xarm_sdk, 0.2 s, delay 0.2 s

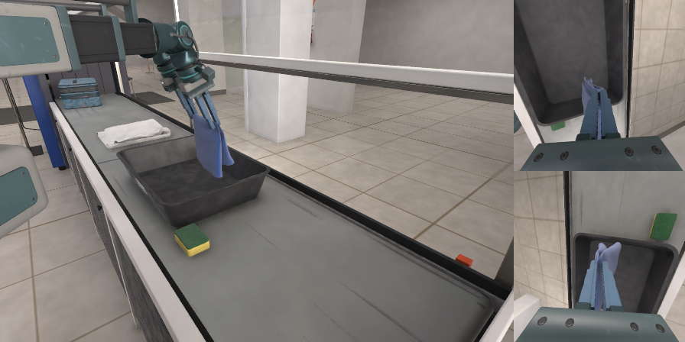R 647 -378 303, 25 -26 -93, -66 66 -36, 8. L 747 -281 303, 25 -26 -93, 66 -66 36, 4. Camera -139 -611 529, 90 13 -42, 13 -99 -1
right.set_servo_cartesian([647.1, -378.2, 302.8, -159.0, -0.3, -135.2])
right.set_gripper_position(88)
left.set_servo_cartesian([747.1, -281.2, 303.1, 158.8, 0.3, 44.9])
left.set_gripper_position(42)

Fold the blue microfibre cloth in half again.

right.set_servo_cartesian([697.5, -331.9, 302.6, -159.0, -0.1, -135.2])
right.set_gripper_position(76)
left.set_servo_cartesian([797.7, -234.0, 302.8, 158.6, 0.2, 45.0])
left.set_gripper_position(45)
